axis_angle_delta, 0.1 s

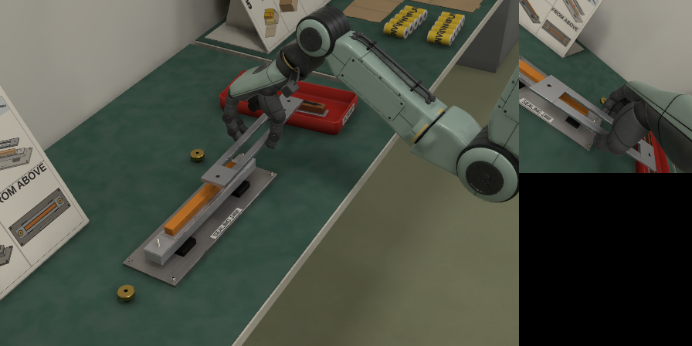R 595 130 955, 0 0 -100, 95 32 0, 42, tips 19 25 148, 31 86 150, 8 86 149, -13 52 68. Camera -263 871 1737, 60 -52 -61, -68 -74 -4

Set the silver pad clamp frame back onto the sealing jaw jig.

position: -0.4 3.1 0.0; rotation: 0.50 0.53 -0.69 0.7; gripper: 2.8; thumb: 0.2 1.9 -0.3; index: -0.1 -1.0 -0.2; middle: 0.0 -0.9 -0.2; ring: 0.0 -0.1 0.0
